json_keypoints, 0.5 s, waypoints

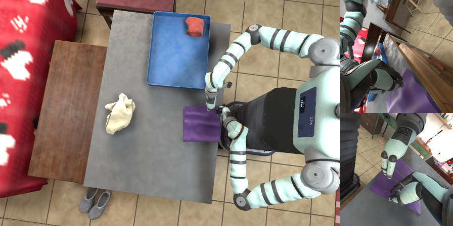R 427 -40 845, -12 -10 -99, 6 99 -11, 5, tips 12 31 105, 18 48 107, 3 49 106. L 382 7 847, 34 3 -94, -12 99 -1, 0, tips 12 -34 105, 18 -47 106, 3 -47 106. Base. Camera 616 173 2034, 2 -12 -99, -99 -13 0
{"right": {"points": [441.1, -27.9, 963.9, 426.6, -52.1, 846.6, 428.0, -27.4, 844.0], "thumb": [12.4, 31.2, 105.1], "index": [18.0, 48.1, 106.8], "middle": [3.3, 49.2, 106.3]}, "left": {"points": [341.0, 3.6, 960.0, 380.4, 16.8, 846.9, 382.8, -3.1, 847.2], "thumb": [12.1, -34.1, 104.8], "index": [18.2, -46.6, 106.5], "middle": [3.0, -46.6, 105.7]}, "base": [0.0, 0.0, 0.000]}

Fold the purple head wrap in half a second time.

{"right": {"points": [423.5, -53.9, 985.9, 395.9, -88.3, 865.7, 425.9, -4.3, 867.9], "thumb": [12.8, -1.0, 104.7], "index": [17.7, 79.4, 105.5], "middle": [3.6, 80.6, 105.3]}, "left": {"points": [342.9, 42.5, 980.2, 355.0, 84.3, 859.7, 390.4, 2.5, 868.1], "thumb": [12.4, 1.9, 104.6], "index": [17.6, -80.2, 104.9], "middle": [3.3, -80.6, 105.2]}, "base": [0.0, -0.2, 0.000]}
